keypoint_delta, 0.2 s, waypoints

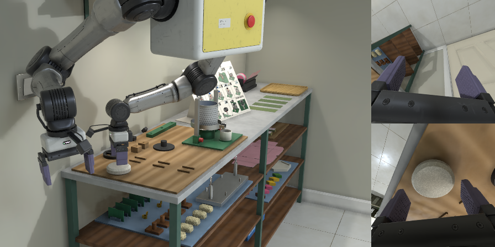R -231 601 1628, 0 100 0, -31 1 95, 94. L -276 440 1076, 7 100 6, -86 9 -50, 94. Base. Camera 668, 0 28 96, 100 -2 0

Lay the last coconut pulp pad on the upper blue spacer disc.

R499508500 L500500500 B500500500
